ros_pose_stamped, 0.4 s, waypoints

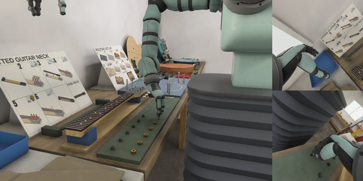R 277 -72 30, -6 -1 -100, -49 87 2, 0, tips 11 36 103, 18 42 104, 3 48 105. L 501 255 389, 0 0 -100, -100 0 0, 70, tips 12 2 105, 18 -80 105, 3 -81 105. Base. Camera 77 774 329, 32 -92 -24, -94 -33 0
right_pose: {position: {x: 0.2768, y: -0.0715, z: 0.0304}, orientation: {x: 0.255, y: -0.966, z: -0.004, w: 0.031}}
right_gripper: {position: 0.0000}
right_thumb: {thumb_x: 0.0114, thumb_y: 0.0355, thumb_z: 0.1025}
right_index: {index_x: 0.0180, index_y: 0.0417, index_z: 0.1043}
right_middle: {middle_x: 0.0034, middle_y: 0.0482, middle_z: 0.1054}
left_pose: {position: {x: 0.5012, y: 0.2552, z: 0.3888}, orientation: {x: -0.706, y: 0.708, z: -0.002, w: 0.001}}
left_gripper: {position: 0.0698}
left_thumb: {thumb_x: 0.0122, thumb_y: 0.0020, thumb_z: 0.1048}
left_index: {index_x: 0.0175, index_y: -0.0802, index_z: 0.1053}
left_middle: {middle_x: 0.0034, middle_y: -0.0806, middle_z: 0.1054}
base: {forward: 0.0000, left: 0.0000, turn_left: 0.000}

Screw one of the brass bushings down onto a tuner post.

right_pose: {position: {x: 0.2759, y: -0.0714, z: 0.0256}, orientation: {x: 0.255, y: -0.966, z: -0.002, w: 0.044}}
right_thumb: {thumb_x: 0.0157, thumb_y: 0.0558, thumb_z: 0.0919}
right_index: {index_x: 0.0167, index_y: 0.0329, index_z: 0.1002}
right_middle: {middle_x: 0.0041, middle_y: 0.0360, middle_z: 0.0989}
left_pose: {position: {x: 0.5011, y: 0.2553, z: 0.3888}, orientation: {x: -0.706, y: 0.708, z: -0.002, w: 0.001}}
left_thumb: {thumb_x: 0.0123, thumb_y: 0.0020, thumb_z: 0.1048}
left_index: {index_x: 0.0175, index_y: -0.0803, index_z: 0.1053}
left_middle: {middle_x: 0.0034, middle_y: -0.0808, middle_z: 0.1054}
base: {forward: 0.0001, left: 0.0001, turn_left: 0.000}
